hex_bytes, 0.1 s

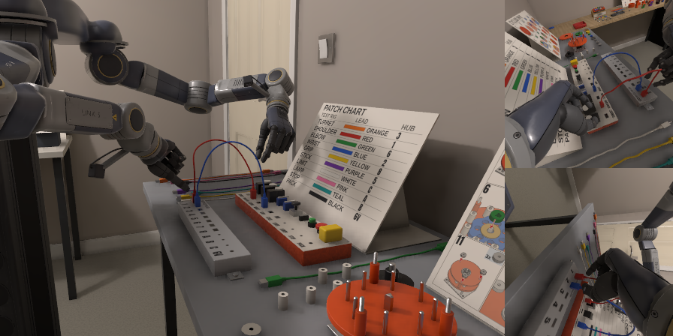R -161 235 847, 62 74 24, -36 0 93, 7, tips 13 33 123, 15 67 126, 7 44 64, -10 42 57, -22 42 52. L 24 189 970, -39 91 -15, -36 0 93, 11, tips 15 -29 124, 16 -65 125, 6 -43 74, -10 -41 66, -21 -39 59. Base. Camera 316, 0 22 98, 100 0 0

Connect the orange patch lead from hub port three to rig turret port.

7BD8917747F18D780DE408008008007F47FA8018007FA82880080080080C7F37F97EC8F27FF7F47147F7E3A800800800800800800800800800800800800800800800800800800
